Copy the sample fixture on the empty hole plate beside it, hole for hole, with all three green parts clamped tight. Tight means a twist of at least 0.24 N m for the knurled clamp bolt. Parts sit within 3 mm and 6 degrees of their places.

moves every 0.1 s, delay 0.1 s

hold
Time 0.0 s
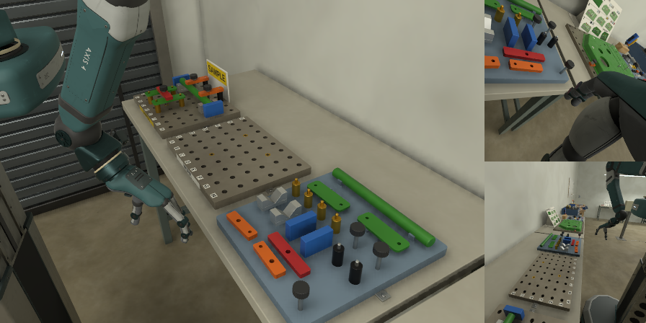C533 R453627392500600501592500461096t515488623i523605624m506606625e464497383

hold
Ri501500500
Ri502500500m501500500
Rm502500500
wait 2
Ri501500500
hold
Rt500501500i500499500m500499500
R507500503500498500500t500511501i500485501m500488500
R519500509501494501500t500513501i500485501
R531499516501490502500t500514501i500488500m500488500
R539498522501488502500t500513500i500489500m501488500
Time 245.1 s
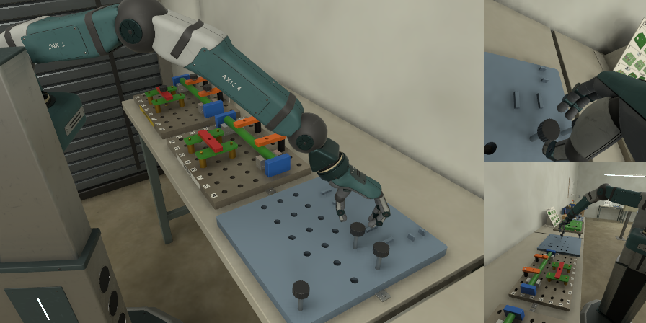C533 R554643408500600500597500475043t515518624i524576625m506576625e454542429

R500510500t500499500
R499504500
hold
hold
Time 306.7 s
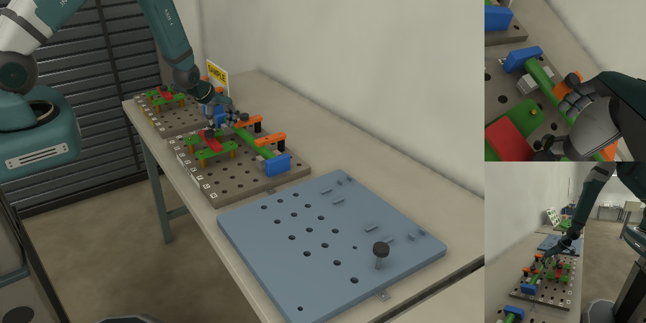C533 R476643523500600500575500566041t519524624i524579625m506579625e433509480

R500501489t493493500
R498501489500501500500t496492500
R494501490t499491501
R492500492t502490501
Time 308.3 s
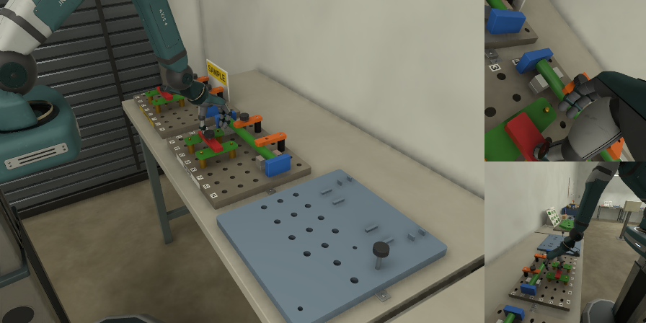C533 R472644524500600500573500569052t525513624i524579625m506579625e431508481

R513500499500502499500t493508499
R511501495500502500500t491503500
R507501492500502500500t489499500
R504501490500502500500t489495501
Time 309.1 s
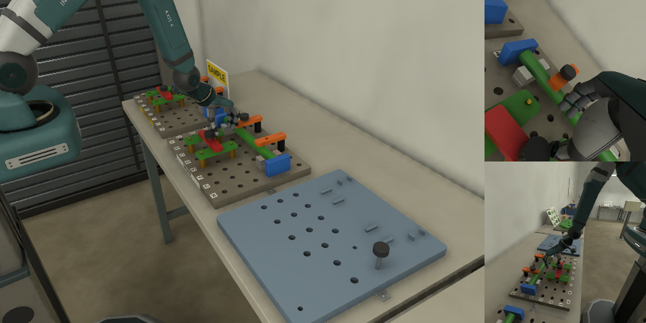C533 R476644519500600500576500565045t508520624i524579625m506579625e434508478

R490500494t503490500
R489500498500499500500t505493501
R490500502500498500500t507495501
R491500505500498500500t507499501
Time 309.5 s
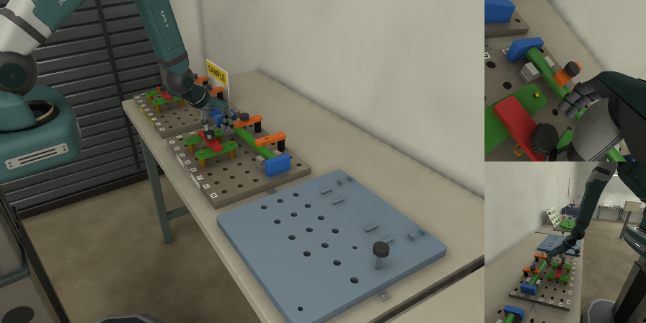C533 R472644517500600500575500566054t508510624i524579625m506579625e433507478

R493500508501498500500t509502501
R495500510501498500500t509504501
R499500511500498500500t508507500
R503500512t506509500
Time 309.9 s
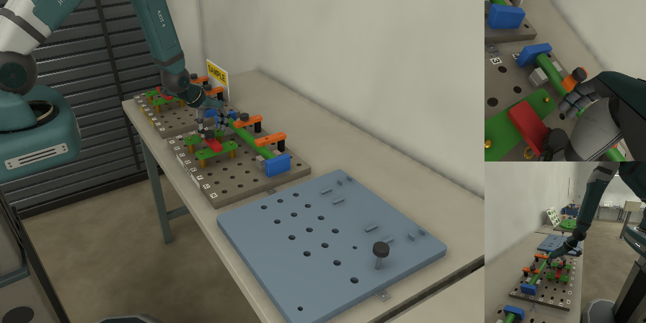C533 R469644521500600499573500568059t516506625i524579625m506579625e431507480

R506499512t503511500
R508499510t500513500
R507499506t497513499
Rt495512499
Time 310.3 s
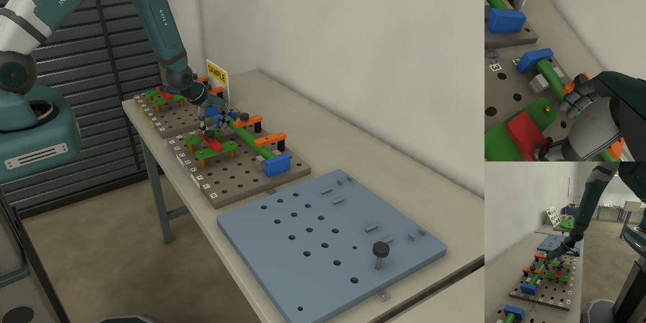C533 R471644524500600500573500569053t523511625i524579625m506579625e431508481

Rt493508499
Rt491505499
Rt489502500
Rt487499500
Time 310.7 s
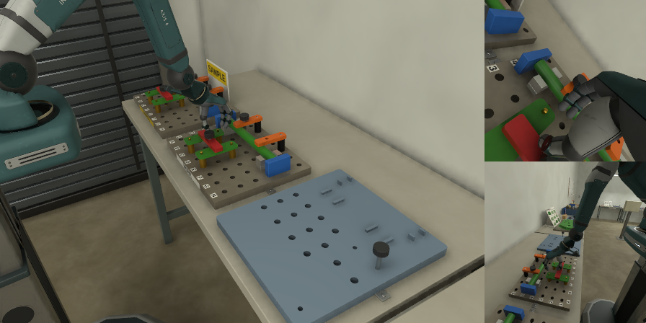C533 R471644524500600500573500568043t523521623i524579625m506579625e431508481

Rt486497500
Rt485495500
Rt484493500
Rt484490500
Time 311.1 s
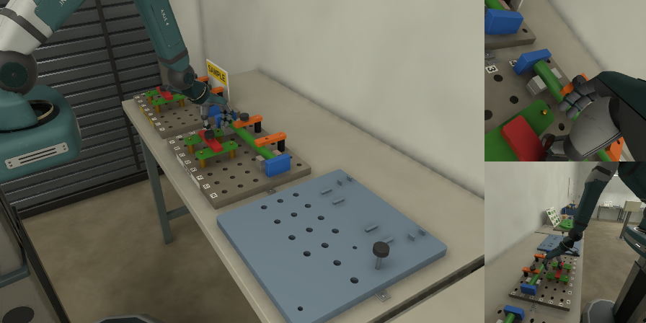C533 R472644525500600500573500568040t520524624i524579625m506579625e431508481

Rt484487500
Rt485484499
R497501498t487481499
Rt489479499
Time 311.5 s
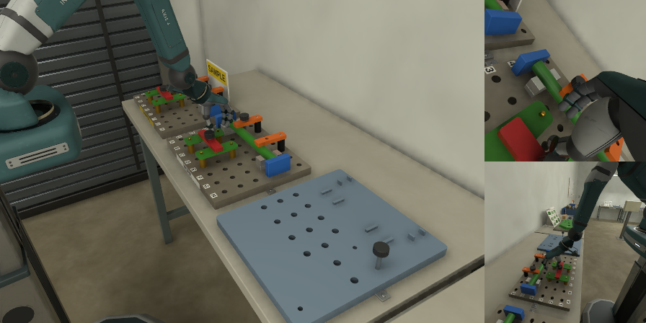C533 R472644525500600500573500568038t513526623i524579625m506579625e431508481

Rt490477500
Rt491475500
R499502497t492473499
R502502497t493472499
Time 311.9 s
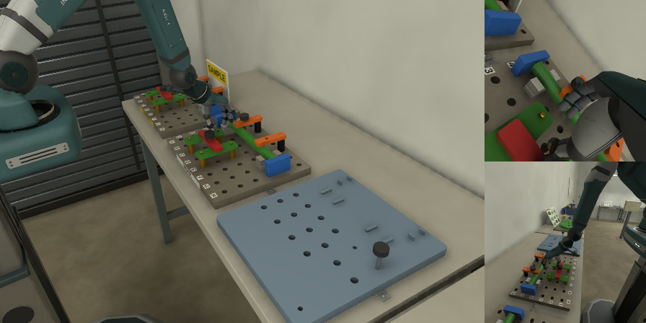C533 R473644526500600500573499568041t512523623i524579625m506579625e431508481

R504503495500501500500t493472498
R504503493t492473498
R503503491499501501500t491475497
R501503490499501501500t492476497
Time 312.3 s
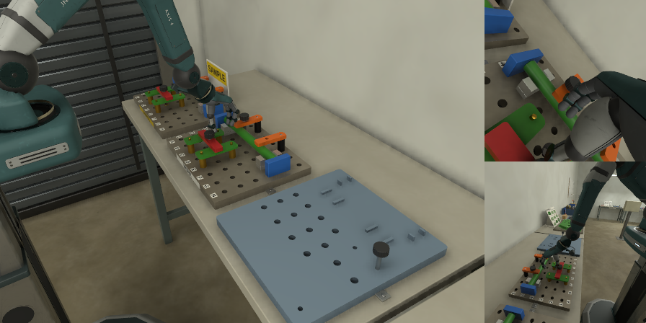C533 R477643525500600500574500567050t512515624i524579625m506579625e433509480

R499503488500502500500
R498502488t501480497
R497501489500502500500t507487498
R498501490t510495499
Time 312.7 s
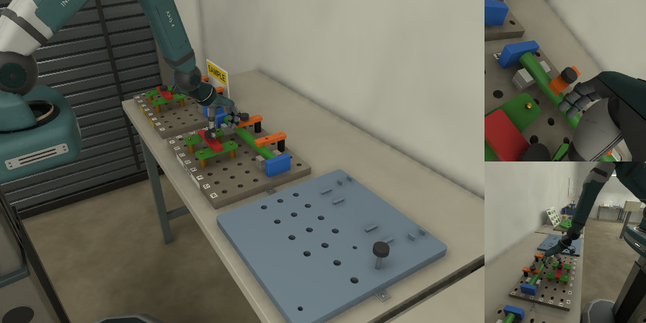C533 R477644521500600500576500565068t505496621i524579625m506579625e434509479

R497501491t510503501
R496500492t509508501
R494499494t507509501
R493500495t506510500
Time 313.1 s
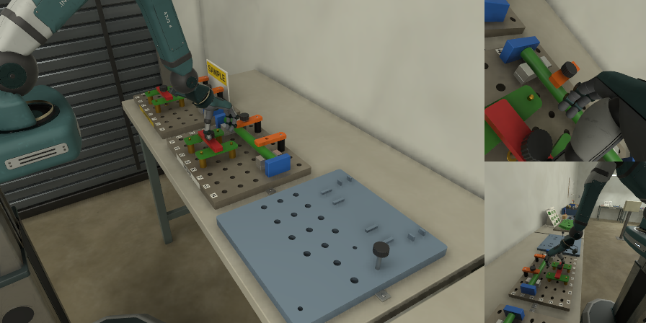C533 R475644518500600500576500565064t513500622i524579625m506579625e434508478

R492500498t505508500
R492500500500499500500t505507500
R492500503500498500500t505506500
R493500506500498500500t505505501
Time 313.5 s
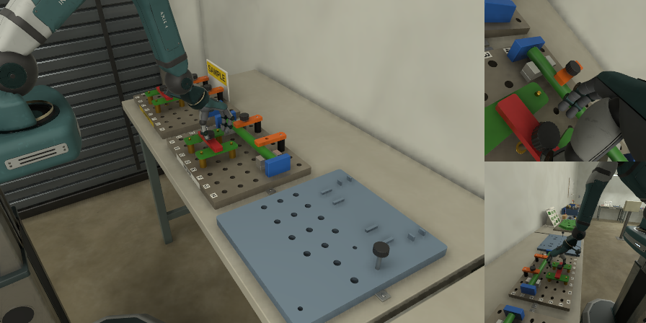C533 R472644517500600500575500566055t514509622i524579625m506579625e433508478

R495500508t506505501
R497500509500499500500t505507500
R499500509500498500500t504509500
R500500510t503511500
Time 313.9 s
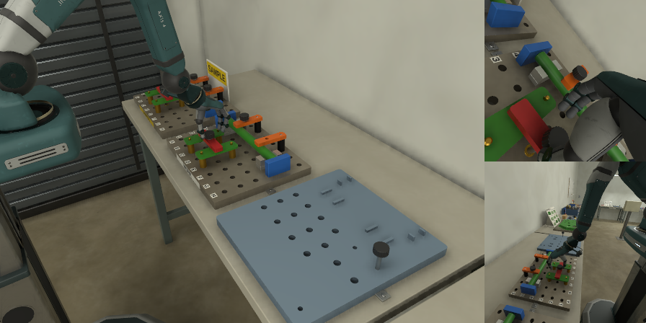C533 R469644520500600499573501568056t518508623i524579625m506579625e431508480

R503499511501499500500t501512500
R505499511t499513500
R507500509t497512500
R509500507t495511500
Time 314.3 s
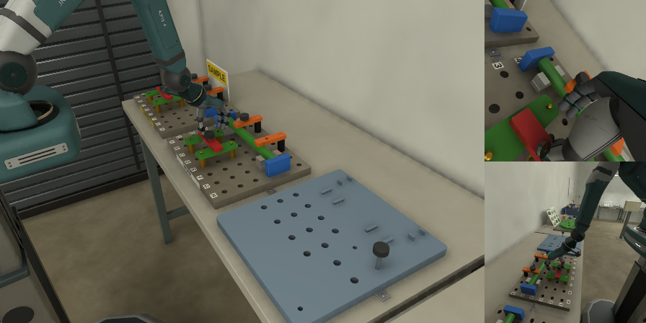C533 R469644523500600500573500569050t522514624i524579625m506579625e431508481

R510500505t493508499
R510500503500500499500t492505499
R510500501500501499500t491501499
R509500498500501500500t492497500
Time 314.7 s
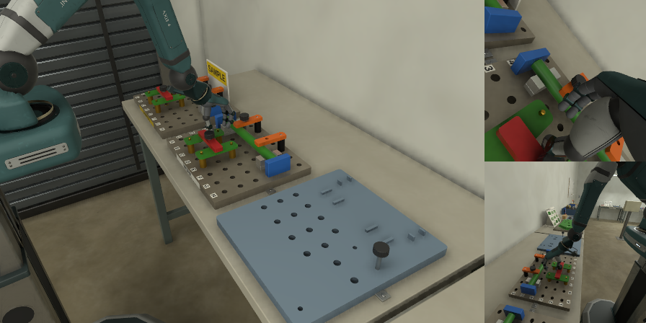C533 R474644525500600500573500568040t518524623i524579625m506579625e432509481

R507500495500502500500t493495501
R506500493t494493501
R505501492500502500500t497492501
R503501491t498491501
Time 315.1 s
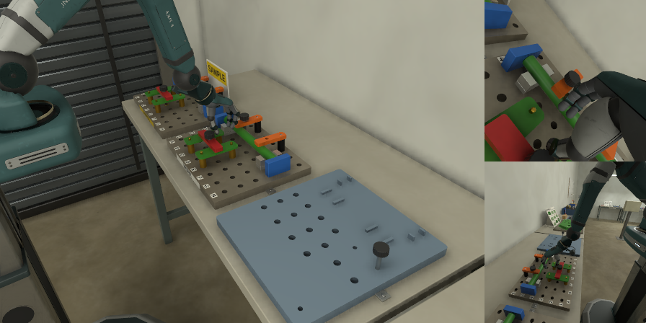C533 R477644523500600500575500566042t512522624i524579625m506579625e433510480

R500500490500501500500t500491500
R498500490500501500500t501490500
R495501491t502489500
R493501491t504489501
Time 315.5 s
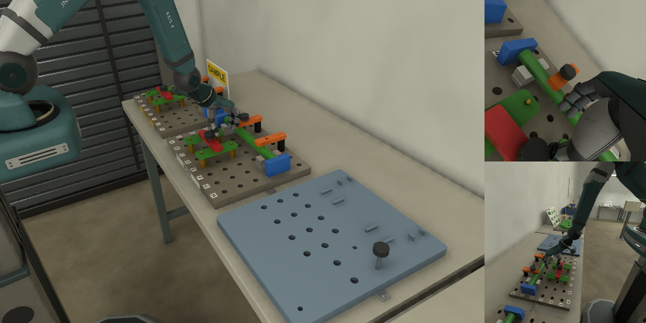C533 R477644519500600500576500565046t510518624i524579625m506579625e434509479

R492501493t505490501
R491500495t507492501
R491500498t508495500
R491500500500499500500t509499500
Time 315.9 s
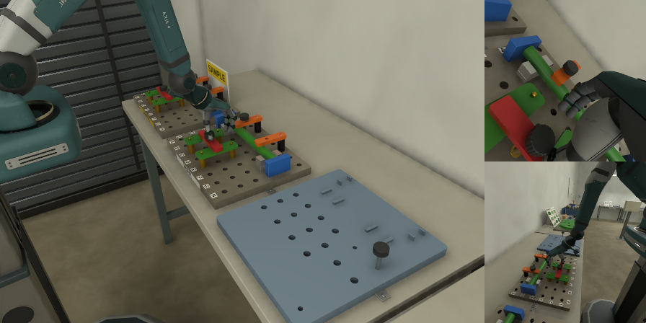C533 R474644517500600500576500565056t510508624i524579625m506579625e434508478

R492500502500498500500t509502500
R493500504500498500500t507505500
R494500507500498500500t505506500
R496500508t502508500
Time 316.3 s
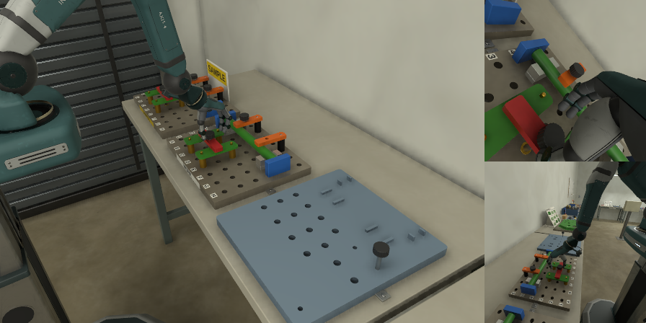C533 R470645518500600500574500567057t518507624i524579625m506579625e432508479

R498500509500499500500t501509500
R500500510500498500500t499509500
R502499510t499510500
R504499510t498512500
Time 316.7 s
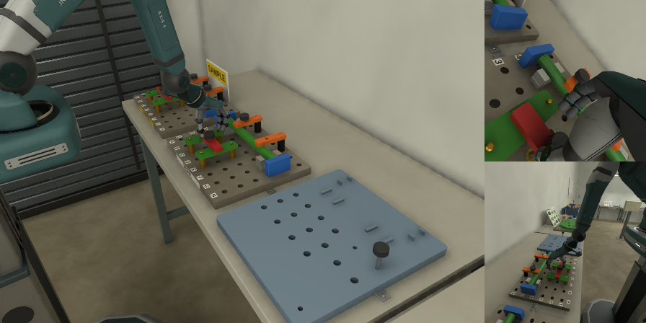C533 R469645521500600499573500569056t519508624i524579625m506579625e431508481

R507500509t497513500
R508500509t496513500
R504499511500498499500t493513499
R498499513500496499500t491513499
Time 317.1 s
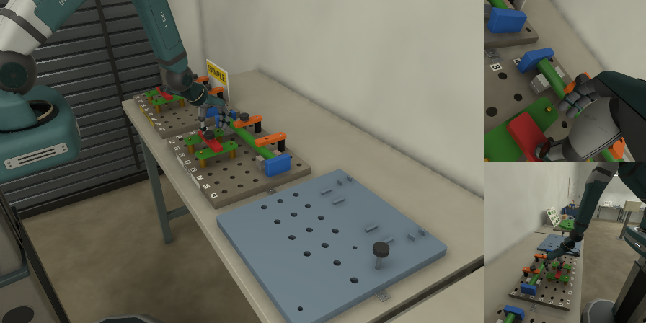C533 R471645525500600500573500569051t522513625i524579625m506579625e431509482

R491499510498493498500t492507499
R486499507497489496500t497498500
R485500501496488495500t501493500
R486500496496489495500t502492500
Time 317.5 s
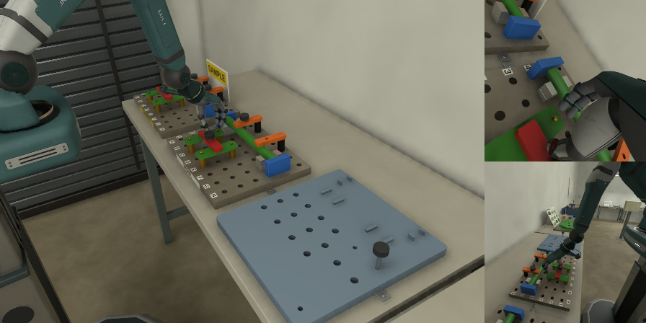C533 R467644528505600497564500577043t513521624i524579625m506579625e429509483

R488500492496490495500
R490500490496490494500
R492500489496490494500
R495500489496491494500
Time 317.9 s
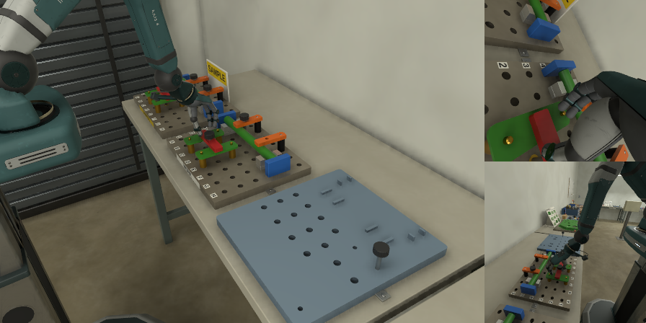C533 R463644524514599492552500586050t515515624i524579625m506579625e428507484

R499500488497492494500
R501501487497493493500
R503501489497493493500
R504501490496493493500
